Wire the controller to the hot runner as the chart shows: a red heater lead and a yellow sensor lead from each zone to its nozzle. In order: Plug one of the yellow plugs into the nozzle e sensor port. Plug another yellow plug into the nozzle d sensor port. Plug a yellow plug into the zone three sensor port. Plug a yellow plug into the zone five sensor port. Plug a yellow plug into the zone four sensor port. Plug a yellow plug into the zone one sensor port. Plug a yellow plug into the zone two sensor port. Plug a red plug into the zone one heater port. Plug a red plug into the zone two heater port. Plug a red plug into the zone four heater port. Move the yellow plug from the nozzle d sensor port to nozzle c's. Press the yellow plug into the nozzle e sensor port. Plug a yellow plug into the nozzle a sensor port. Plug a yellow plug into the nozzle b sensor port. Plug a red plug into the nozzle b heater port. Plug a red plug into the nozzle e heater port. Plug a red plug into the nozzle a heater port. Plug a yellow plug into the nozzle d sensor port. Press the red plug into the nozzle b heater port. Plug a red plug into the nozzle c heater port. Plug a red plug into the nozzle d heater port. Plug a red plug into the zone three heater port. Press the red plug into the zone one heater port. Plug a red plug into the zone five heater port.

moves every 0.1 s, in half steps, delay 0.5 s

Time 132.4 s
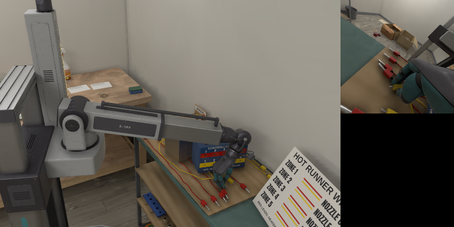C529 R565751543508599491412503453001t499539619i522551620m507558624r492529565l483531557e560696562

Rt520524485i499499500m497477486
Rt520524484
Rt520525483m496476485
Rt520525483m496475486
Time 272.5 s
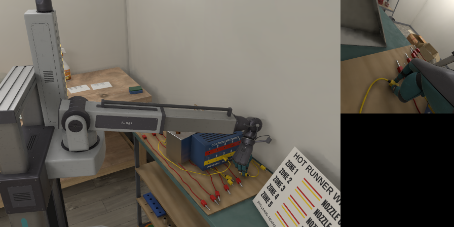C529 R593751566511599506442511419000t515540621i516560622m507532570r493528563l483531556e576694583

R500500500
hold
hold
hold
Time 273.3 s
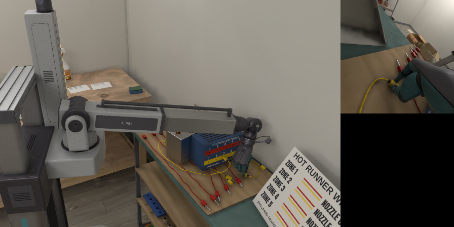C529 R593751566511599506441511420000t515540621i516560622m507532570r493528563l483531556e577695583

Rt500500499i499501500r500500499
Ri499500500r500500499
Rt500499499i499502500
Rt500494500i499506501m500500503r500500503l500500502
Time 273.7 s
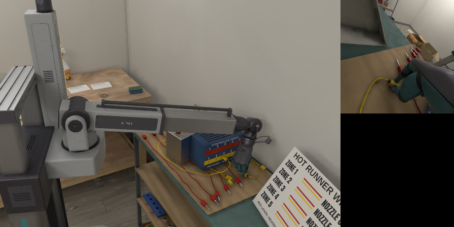C529 R593751566511599506441511420000t516538621i516560622m507532570r493528563l483531556e577695583

Rt500489501i499509501m500501507r499501506l499500505
Rt500491501i500507500m500501506l499501510
Rt500495501i500502500m499503510r499502509l500500506
Ri500499500m500502506
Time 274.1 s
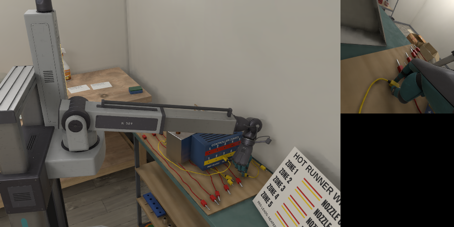C529 R593751566511599506441511420000t515537621i516563622m507532570r493528564l483531556e577695583

Ri500498500m500502505r499502506l501500505
Ri500497500m500501503l500501506
Ri500498500m500501503r500501502
Rm500501503r500500501l500501502
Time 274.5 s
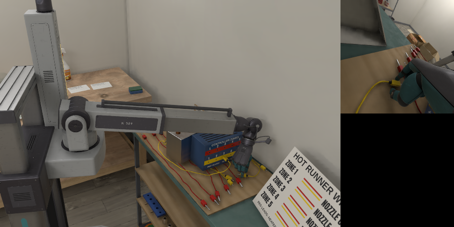C529 R593751566511599506441511420009t515528621i515571623m507533576r492529569l482531561e577695583

Rm500501503l500501502
R501496498
R501486498
R501478498500498500500
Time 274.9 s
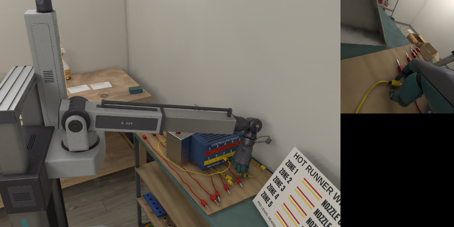C529 R593751566511599506441511420011t515526622i515569623m507535583r491531577l483531568e577695583

R499472497
R499474497500490500500
R501480496499478502500
R502482497499468502500
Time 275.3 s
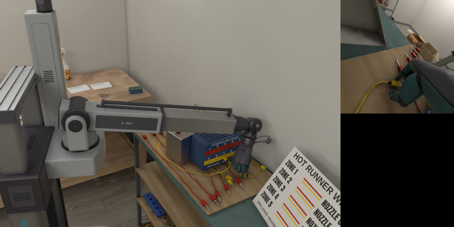C529 R593750566511599506441511420011t515526622i515568623m507536586r491531579l482532570e577695583

R503482495499464502500
R503484492497464501500
R503486492497462501500
R502486494499462502500
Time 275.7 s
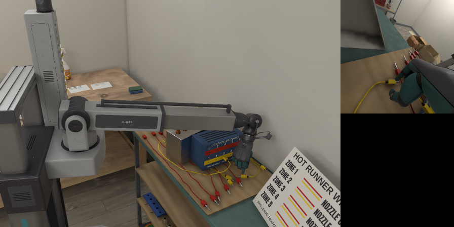C529 R593745565510599506446511416011t515526622i515568623m507536586r491531579l482532570e576690583

R503488492499464502500
R503492492498464499500
R502494494498464499500
R501494496497464501500
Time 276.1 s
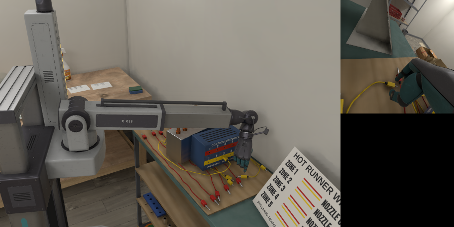C529 R593741564507599507471509405011t515526622i515568623m507536586r491531579l482532570e571687584

R501496498498464499500
R501498498499462497500
R501500498499464497500
R501500498501464498500
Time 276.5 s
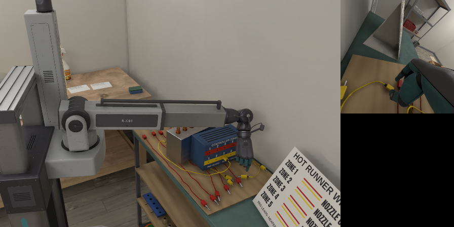C529 R594739563504600508499508400011t515526622i515568623m507536586r491531579l482532570e565685583

R503500499502462497500
R500498500501464496500
R500498500501464496500
R503498499501464496500
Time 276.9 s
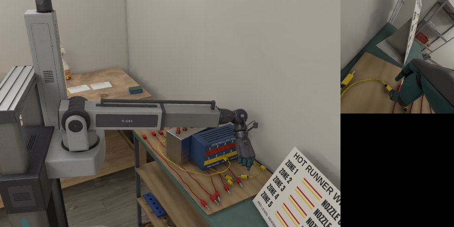C529 R594738563503600508524507403011t515526622i515568623m507536586r491531579l482532570e558684581

R503500499501464496500
R501500498499464497500
R501500498499462497500
R501498498502474497500
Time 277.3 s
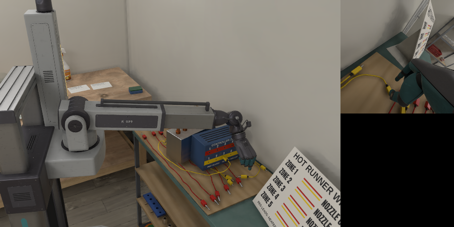C529 R594738563502600508552506415011t515526622i515568623m507536586r491531579l482532570e551684577

R501498498501490498500
R500500500
hold
hold
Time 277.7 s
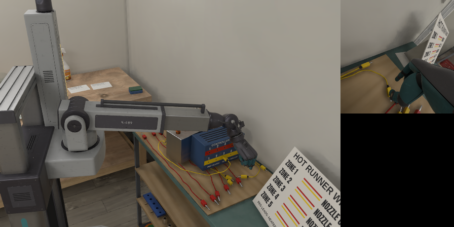C529 R594738563502600508574504433011t515526622i515568623m507536586r491531579l482532570e546684572

R501500498500490500500
R501500498501474498500
R501500498502466497500
R501500498501464496500
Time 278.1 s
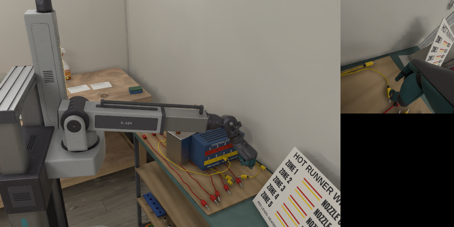C529 R594738563502600509580504440011t515526622i515568623m507536586r491531579l482532570e544684570

R503500499499462497500
R502500501501462498500
R501500498502464497500
R501500498502464497500
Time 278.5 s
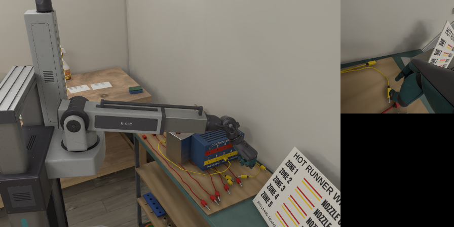C529 R594738563502600510587503450011t515526622i515568623m507536586r491531579l482532570e543685567

R503500499503462499500
R501502498504464501500
R501502498506464502500
R501504498505464503500
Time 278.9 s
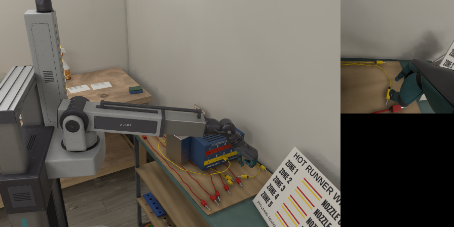C529 R594738563501600510597501477011t515526622i515568623m507536586r491531579l482532570e541685561

R503504499503462502500
R503506499503462502500
R500506500505464503500
R500506500506464502500
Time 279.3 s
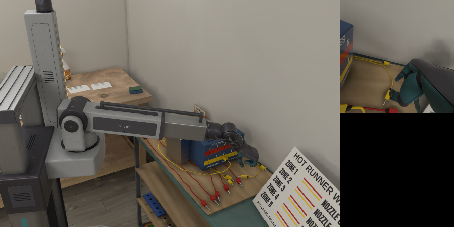C529 R594738563499599511600501501011t515526622i515568623m507536586r491531579l482532570e542685554

R500506500506464502500
R502508501505462503500
R502508501503462502500
R502508501503464502500
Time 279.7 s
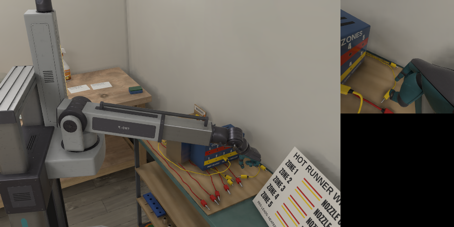C529 R594739564493599513594502533011t515526622i515568623m507536586r491531579l482532570e547686547

R499508502505464503500
R502510501505464503500
R502508501503468502500
R502504501503478502500
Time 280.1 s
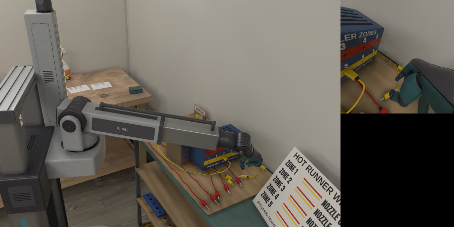C529 R594740564489598514583502555011t515526622i515568623m507536586r491531579l482532570e554688541

R500502500502488501500
hold
hold
R500500500502498501500
